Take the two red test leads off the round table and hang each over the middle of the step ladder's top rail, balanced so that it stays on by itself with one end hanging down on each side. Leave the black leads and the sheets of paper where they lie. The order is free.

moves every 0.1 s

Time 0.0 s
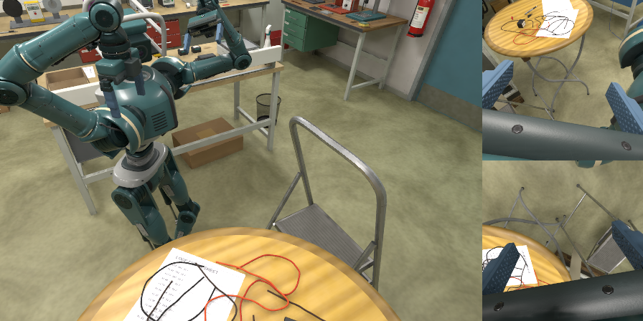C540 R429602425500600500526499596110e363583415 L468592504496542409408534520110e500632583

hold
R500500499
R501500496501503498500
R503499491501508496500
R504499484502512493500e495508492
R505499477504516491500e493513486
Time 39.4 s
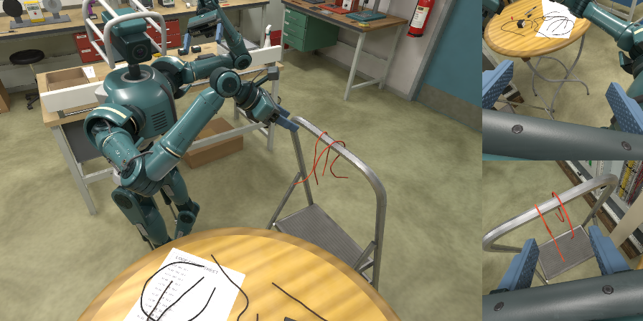C540 R534613421579559516520499402060e441629386 L468592504496542409408534520110e500632583

hold
hold
hold
hold
hold
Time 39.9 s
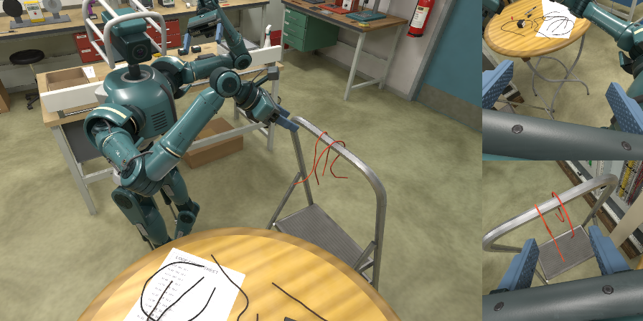C540 R534613421579559516520499402060e441629386 L468592504496542409408534520110e500632583

hold
hold
hold
hold
hold
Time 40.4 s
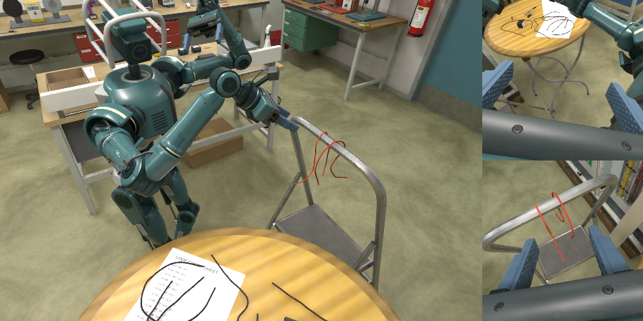C540 R534613421579559516520499402060e441629386 L468592504496542409408534520110e500632583

hold
hold
hold
hold
hold
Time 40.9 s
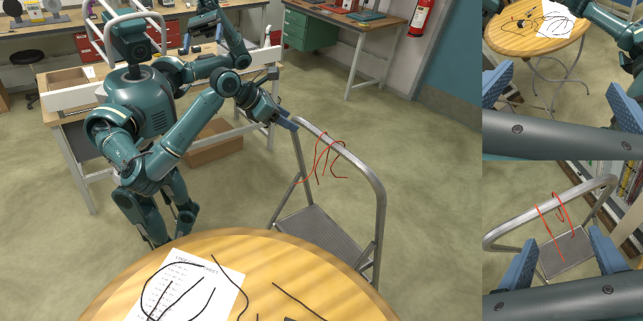C540 R534613421579559516520499402060e441629386 L468592504496542409408534520110e500632583

done
